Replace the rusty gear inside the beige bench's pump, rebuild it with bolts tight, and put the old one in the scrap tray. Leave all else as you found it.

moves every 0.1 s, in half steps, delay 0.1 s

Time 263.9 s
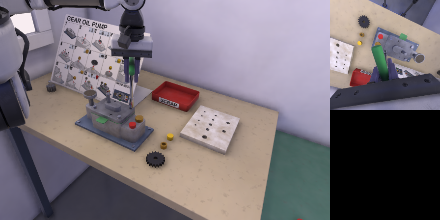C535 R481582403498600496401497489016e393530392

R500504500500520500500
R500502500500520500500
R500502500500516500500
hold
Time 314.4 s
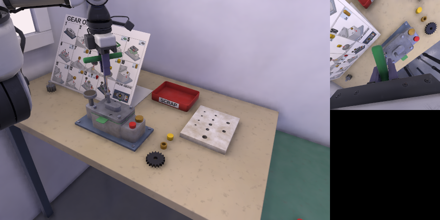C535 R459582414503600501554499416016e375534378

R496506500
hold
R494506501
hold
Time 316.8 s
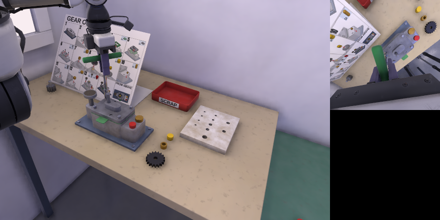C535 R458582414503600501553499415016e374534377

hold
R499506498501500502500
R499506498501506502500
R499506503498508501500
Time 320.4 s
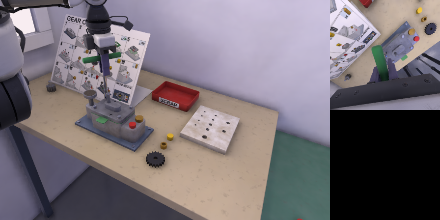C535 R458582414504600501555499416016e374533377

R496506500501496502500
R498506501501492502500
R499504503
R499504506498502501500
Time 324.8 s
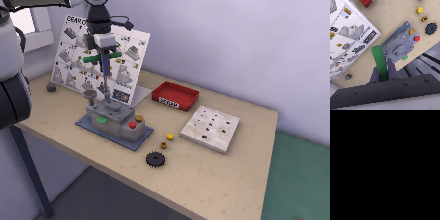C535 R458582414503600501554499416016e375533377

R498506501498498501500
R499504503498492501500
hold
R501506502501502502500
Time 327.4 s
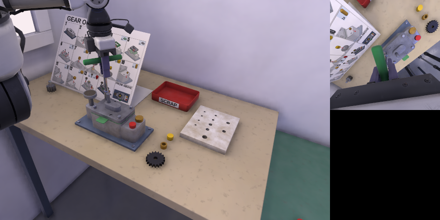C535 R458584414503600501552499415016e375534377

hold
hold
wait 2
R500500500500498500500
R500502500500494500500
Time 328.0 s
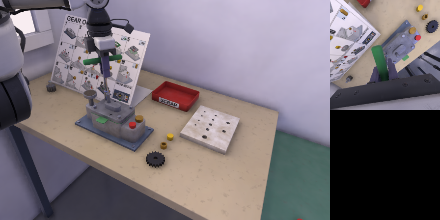C535 R458584414503600501552499415016e374534377

R500500500500492500500
R500500500500492500500
R502500499500492500500
R502500499500492500500
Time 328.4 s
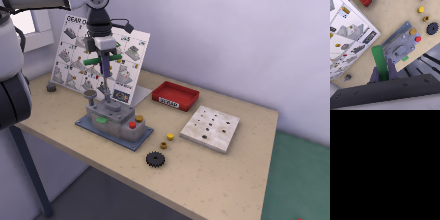C535 R458584414503600501556499417016e374533377

R502500499500494500500
R502500499500494500500
R500500500499492498500
R500500500499492498500
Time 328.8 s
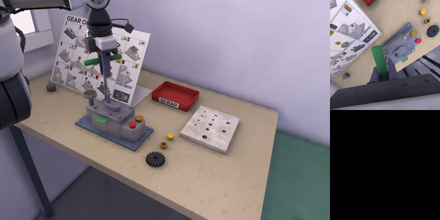C535 R459584414502600502560500420016e375533377

R500498500500500500500
hold
hold
hold
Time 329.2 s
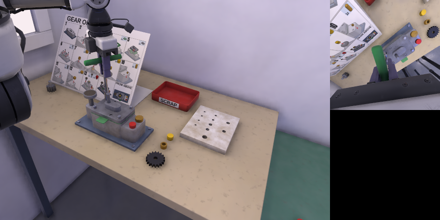C535 R459584414502600502560500420016e375533377

hold
R500498500500496500500
R500498500500492500500
R498500501500490500500
R498500501500490500500
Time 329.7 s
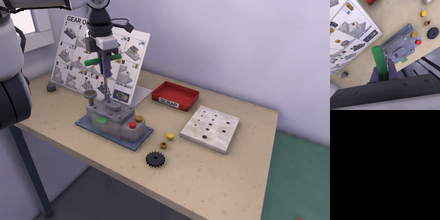C535 R459584414502600502562500422016e375532377

R498500501500490500500
R500500500501490502500
R500500500501490502500
R500500500501490502500
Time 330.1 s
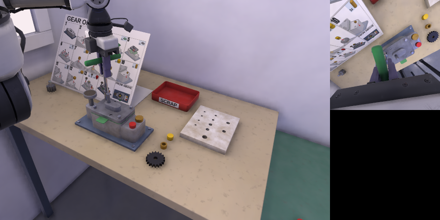C535 R459584414502600502568500427016e375532377

R498500501500488500500
R500500500500488500500
R500500500500490500500
R503500501501490502500
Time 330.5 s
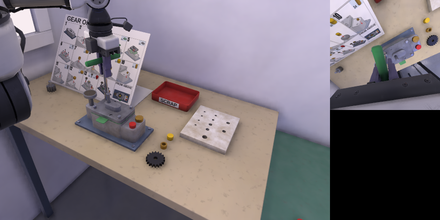C535 R458584415502600502574500432016e375532377

R500500500500490500500
R499500498502490499500
R499500498502490499500
R500500500500490500500
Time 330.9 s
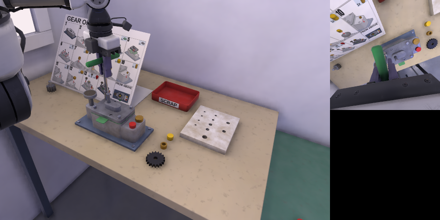C535 R458584414502600502578500437016e375531377

R500500500500490500500
R500500500500490500500
R500500500500490500500
R500500500500490500500
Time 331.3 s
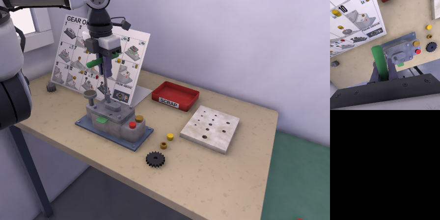C535 R458584414502600502582500443016e375530377

R500500500500490500500
R500500500500490500500
R500498500500490500500
R500498500500490500500
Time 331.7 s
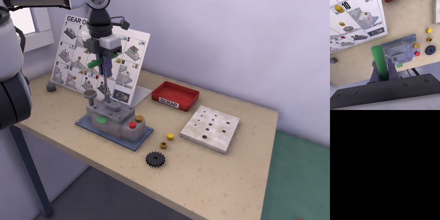C535 R458584414502600502586500449016e375530377

hold
hold
R500494500
R500490500
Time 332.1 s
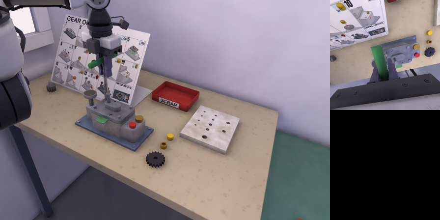C535 R458584414502600503588500452016e375530377

R499486498
R499488498
R499490498
R500488500
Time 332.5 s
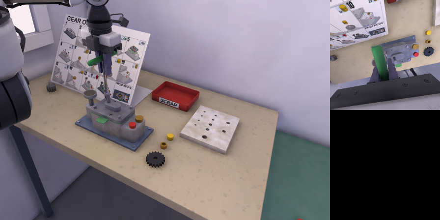C535 R458582414502600503588500452016e375529377

R500484500
R504480500
R520480495499498498500
R540484489
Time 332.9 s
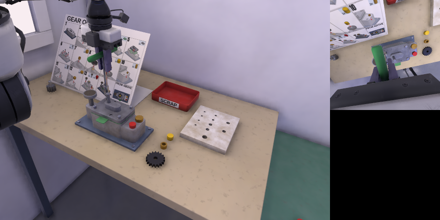C535 R459578414502600503588500452016e375527377

R567492482
R588496478
R598500476
R601500477500498500500e582492555
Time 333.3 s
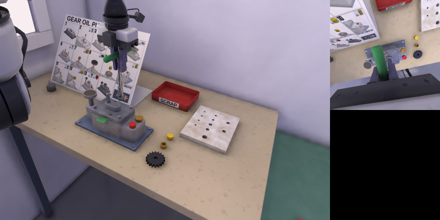C535 R473577411502600502588499453016e383524384

R604498473
R607494471
R604494471
R599498474500498500500
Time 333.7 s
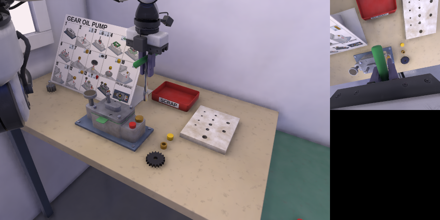C535 R492577406502600502588499453016e401522395

R597512475
R597524475
R598532472
R595532471
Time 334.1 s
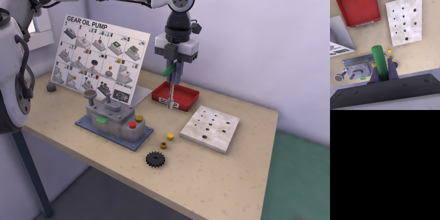C535 R515580400501600502589500454016e421520401

R592536471
R591538472e591526510
R588540476
R582542477
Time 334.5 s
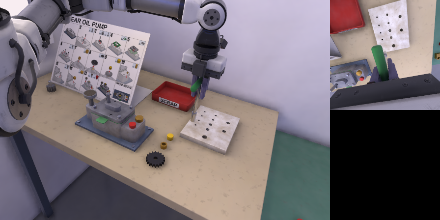C535 R534587394501600502589500454016e441524404

R553546486
R524548492
R502540499
R499526498
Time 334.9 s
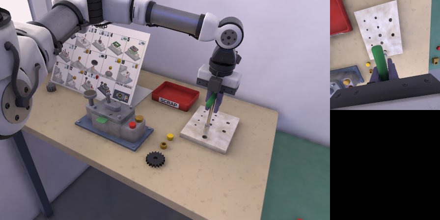C535 R543597392502600502589500454016e453529404

R499512498
hold
hold
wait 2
R498500501
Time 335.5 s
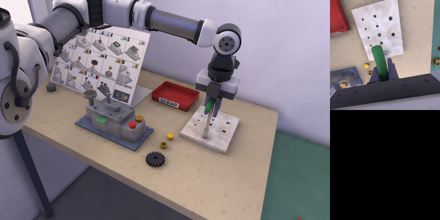C535 R543600391502600502589499454016e454531405

hold
R499502503
R500502500
R500504500
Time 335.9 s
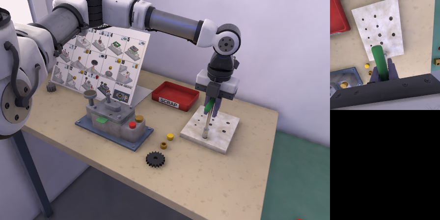C535 R543600392502600502589499454016e453531405

R499504498
R499504498
R499506498
R500500500
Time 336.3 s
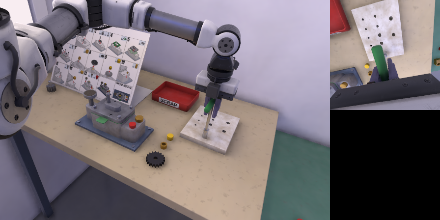C535 R543600392502600502589499454016e453531405

hold
hold
hold
hold
hold
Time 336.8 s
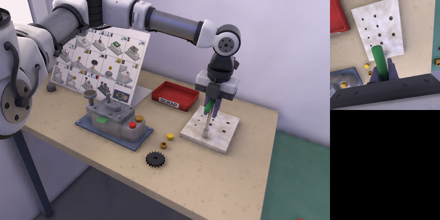C535 R543600392502600502589499454016e453531405

R499500498
R499502498
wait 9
R502502499
hold
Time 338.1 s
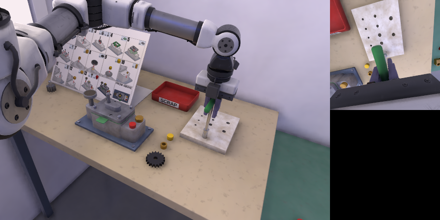C535 R543600392502600502589499454016e453531405

hold
R502502499
hold
R502500499
R502500499
R503500501
hold
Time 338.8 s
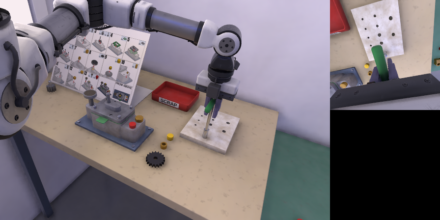C535 R543600391501600502589500454016e454531405

hold
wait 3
R500500500
R500502500
R500504500
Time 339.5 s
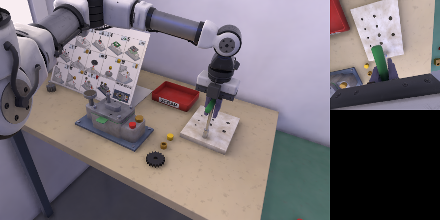C535 R543601391502600502589499454016e454531405

R500504500
R500506500
R502506499
R500506500
